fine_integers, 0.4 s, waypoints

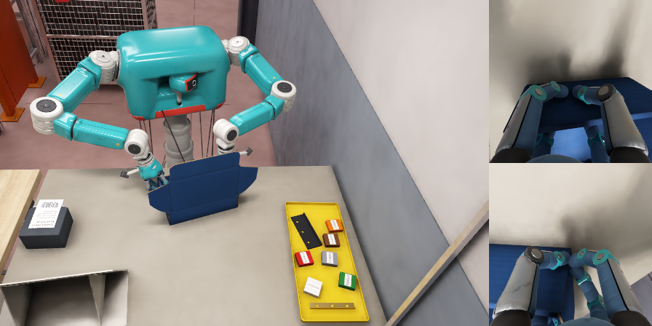R 449 -162 25, 13 23 -96, -71 70 7, 2, tips 0 -10 118, 5 0 116, 0 6 117, -14 0 119. L 501 86 42, 16 1 -99, 67 73 12, 11, tips 0 13 122, 13 0 122, 0 -12 122, -12 0 122. Base. Camera 1394 -240 1061, -66 29 -70, 34 94 7
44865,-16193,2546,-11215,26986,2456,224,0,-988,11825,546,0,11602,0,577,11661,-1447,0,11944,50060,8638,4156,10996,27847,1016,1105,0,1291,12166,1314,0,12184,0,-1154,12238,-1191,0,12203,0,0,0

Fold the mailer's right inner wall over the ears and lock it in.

45140,-16156,2518,-11133,26964,2517,51,0,612,10726,-1523,0,9919,0,-1566,9858,1353,100,9744,49999,8839,4256,11088,27912,1085,1373,0,1413,12082,1605,0,12210,0,-1319,12250,-1387,0,12239,2,0,0
